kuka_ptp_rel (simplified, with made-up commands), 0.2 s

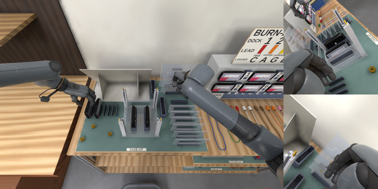R joints 20 46 -34 115 23 -70 44, 584 -192 255, 4 1 -100, 99 9 4, 19, tips 17 29 124, 25 64 125, 6 64 124, -14 64 121. L joints 75 80 -98 97 138 -43 -78, 515 285 212, -1 0 -100, -16 99 0, 33, tips 16 -22 124, 26 -72 125, 6 -71 125, -15 -72 121. Torso joints 887. Base. Head -1 52. Camera 126 -1 775, 62 -1 -78, -1 -100 0

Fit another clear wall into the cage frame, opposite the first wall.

R: PTP_REL {A1 -1.81, A2 1.82, A3 1.92, A4 0.41, A5 1.73, A6 1.10, A7 -1.07}
R: GRIP(18.4)
L: PTP_REL {A1 0.08, A2 0.04, A3 -0.05, A4 0.15, A5 -0.08, A6 0.08, A7 0.13}
L: GRIP(33.5)
